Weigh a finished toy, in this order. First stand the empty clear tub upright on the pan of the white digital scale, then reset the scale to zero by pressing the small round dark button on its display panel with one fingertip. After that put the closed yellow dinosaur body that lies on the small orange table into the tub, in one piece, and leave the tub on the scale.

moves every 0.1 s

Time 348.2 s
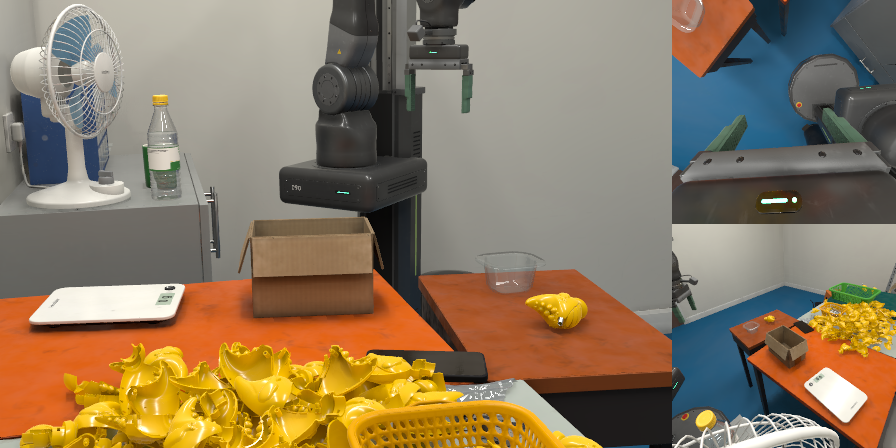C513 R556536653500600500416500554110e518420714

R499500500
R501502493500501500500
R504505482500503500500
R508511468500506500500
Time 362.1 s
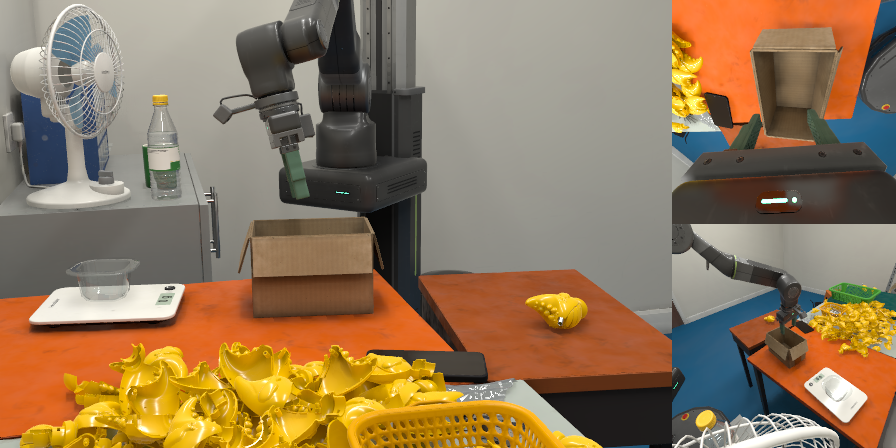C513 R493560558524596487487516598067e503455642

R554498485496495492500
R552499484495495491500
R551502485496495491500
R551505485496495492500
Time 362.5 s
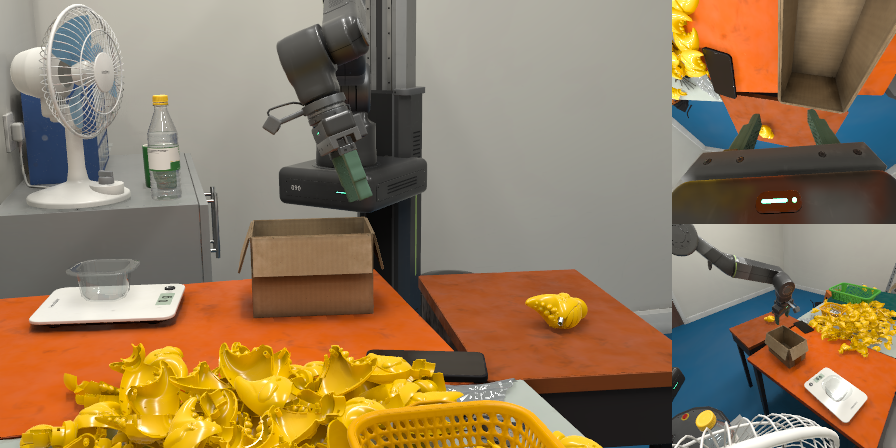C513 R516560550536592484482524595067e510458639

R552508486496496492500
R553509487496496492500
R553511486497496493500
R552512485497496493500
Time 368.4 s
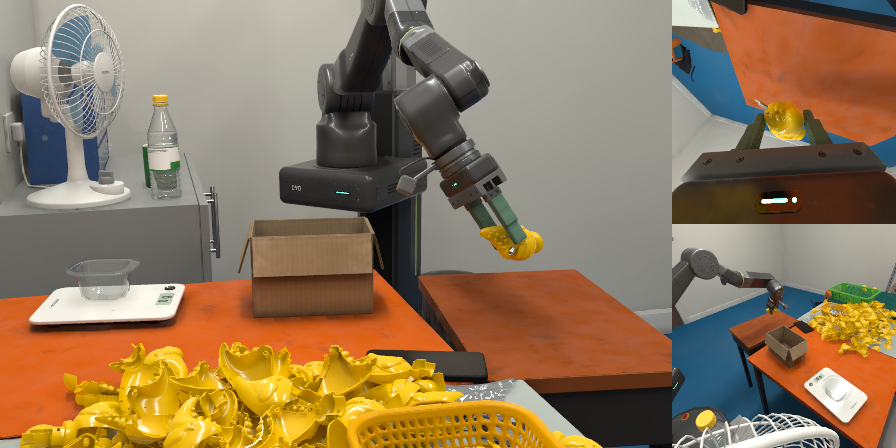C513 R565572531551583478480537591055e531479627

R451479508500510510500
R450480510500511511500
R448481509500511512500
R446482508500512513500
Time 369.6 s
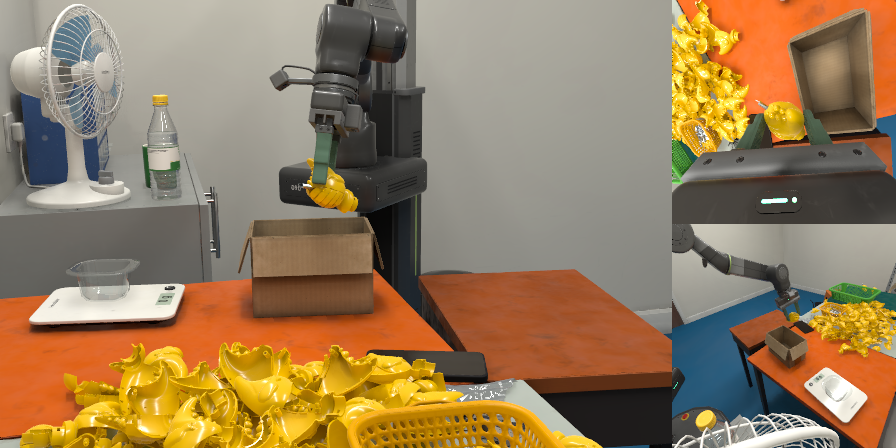C513 R496552543483595474515529595055e516456640

R443490510505514514500
R443491512505514514500
R443493512505514513500
R444496512505513512500
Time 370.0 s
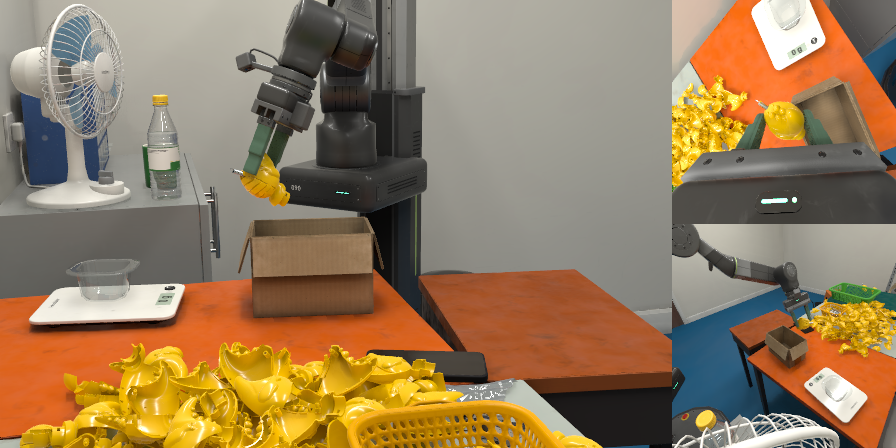C513 R474549547463592485528526592055e510459638

R444499513506512511500
R444500513506512511500
R445501512505511510500
R447504512505510509500
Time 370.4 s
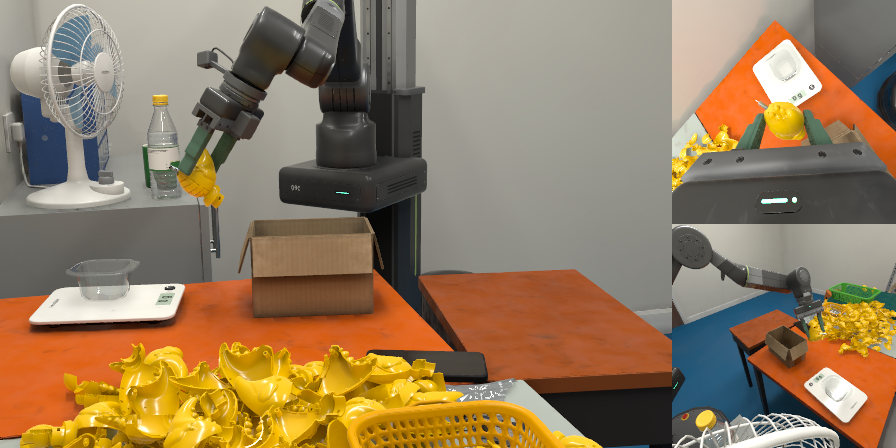C513 R447549552446584503541524588055e501466633

R448508513505508507500
R450512512504507506500
R451516511
R454521509
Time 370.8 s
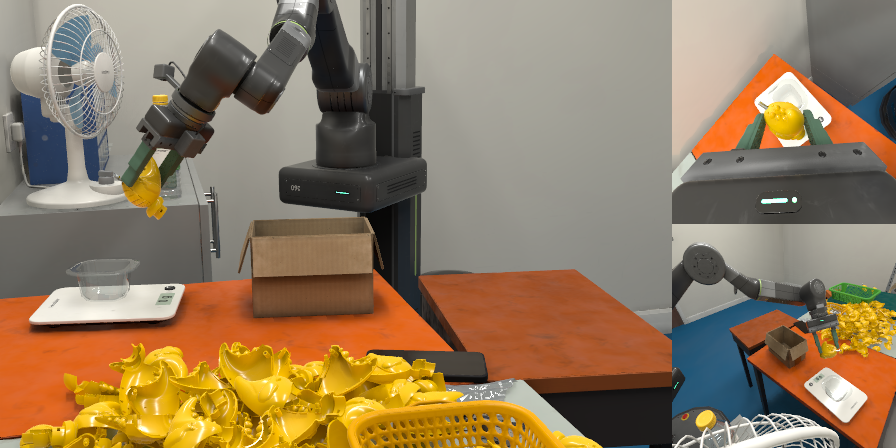C513 R425555557440579513548522585055e491475629

R458526509
R463529508
R473525506
R484518504
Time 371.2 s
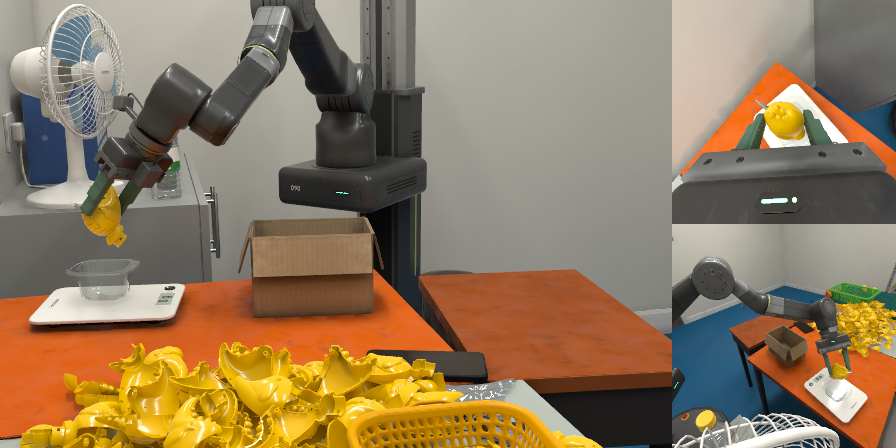C513 R409566560440579513548522585055e481483627

R493509503500500501500
hold
hold
hold
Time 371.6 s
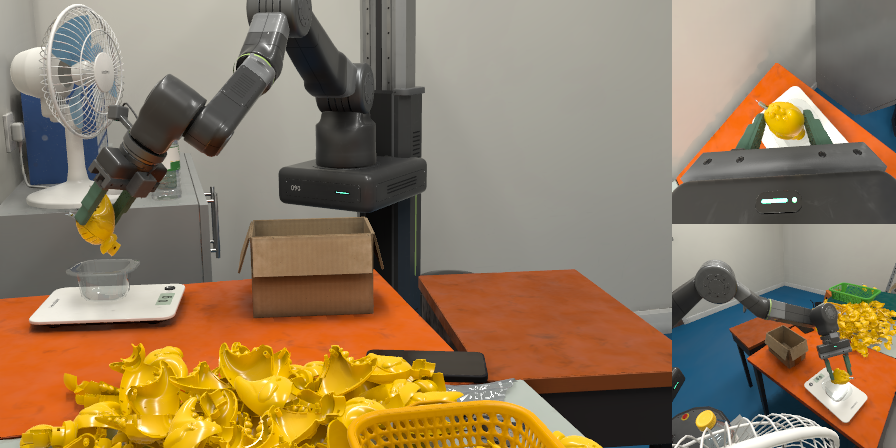C513 R407569561440579513548523585055e480485627

hold
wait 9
R501507500
R502516500
R502521500
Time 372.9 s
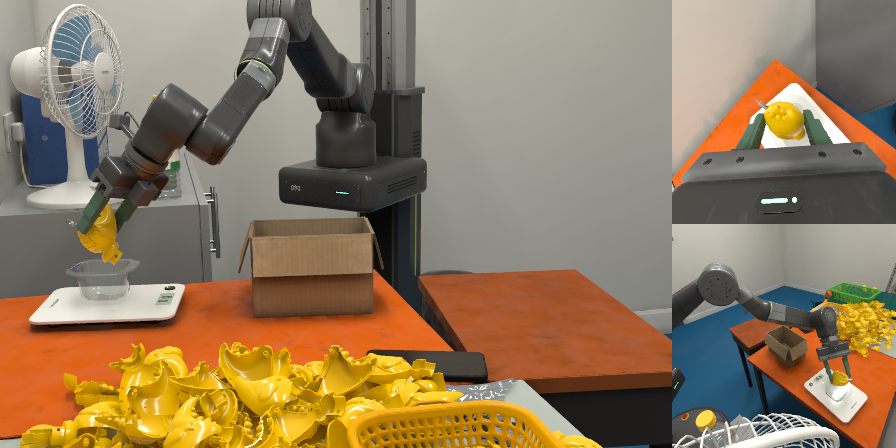C513 R408574560440579513548523585055e480487626

R501520500
R500516500
R500512501
R500509502
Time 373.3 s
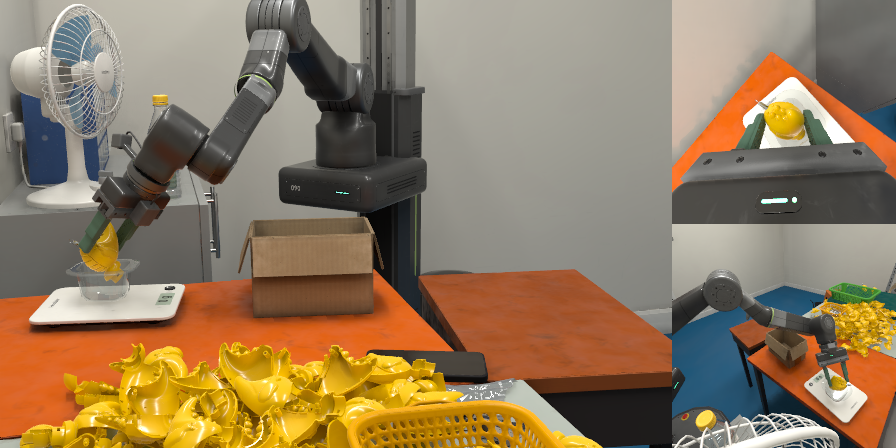C513 R408581560440579513548523585055e480492624

R500507502
R500504501
hold
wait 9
R501499501500500500510
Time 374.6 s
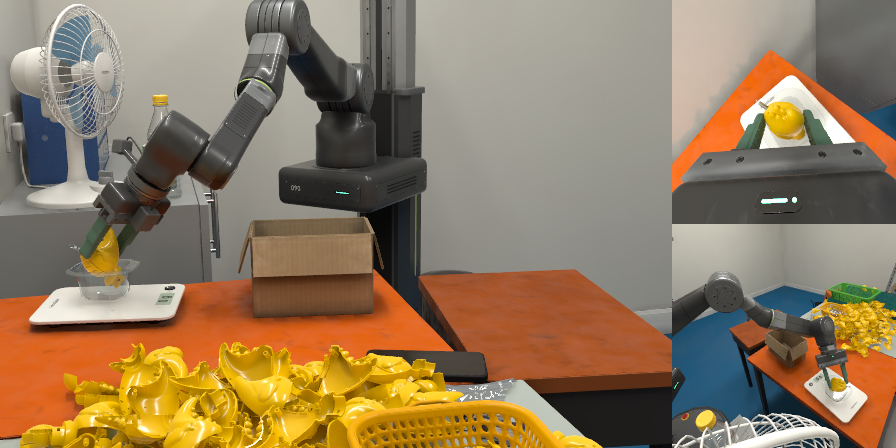C513 R408582560440579513548523585055e480493624

hold
R500499501
hold
hold
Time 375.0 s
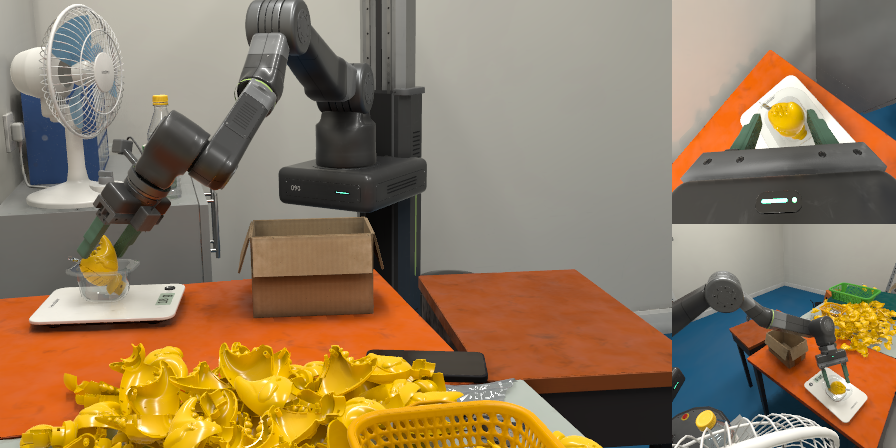C513 R408582560440579513548522585065e480493624

hold
R502496501
R507490500
R513480498499500500520
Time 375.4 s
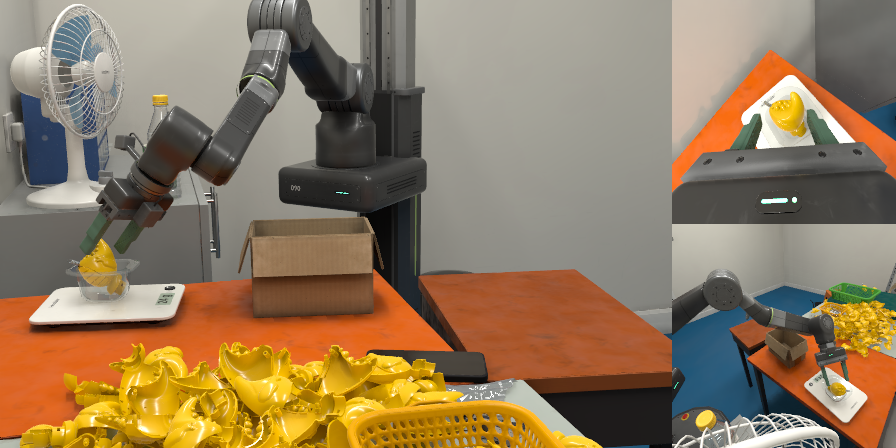C513 R410580560440579513548523585065e480492624

R518469497
R520460497
R518453497
R514454499
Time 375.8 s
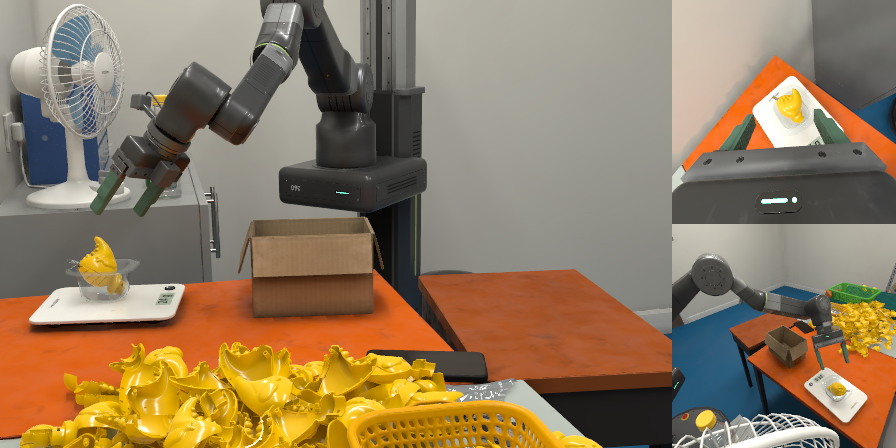C513 R418562558440579513548523585085e486481627

R510464500
R506477500
R502489500
hold
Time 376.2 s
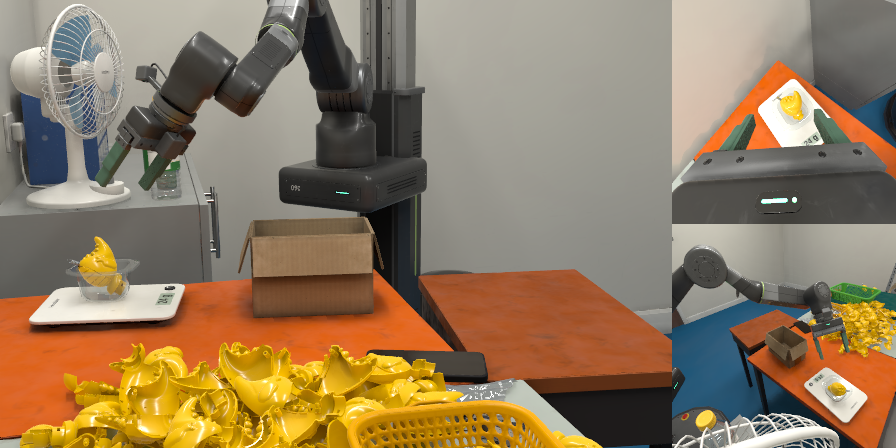C513 R420554557440579513548523585085e488476629

hold
hold
hold
hold
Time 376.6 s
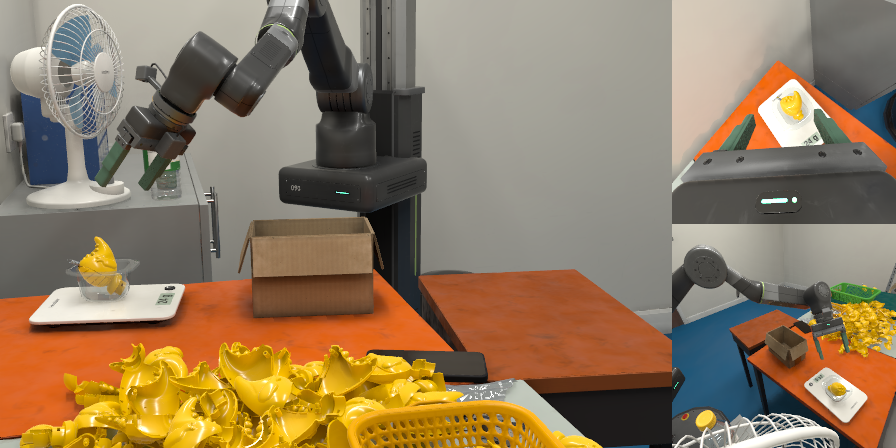C513 R420554557440579513548523585085e488476629

hold
hold
hold
hold
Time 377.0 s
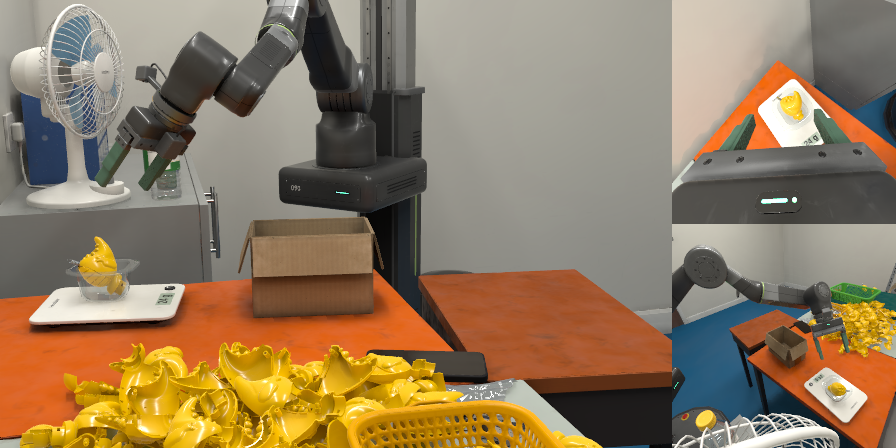C513 R420554557440579513548523585085e488476629

done
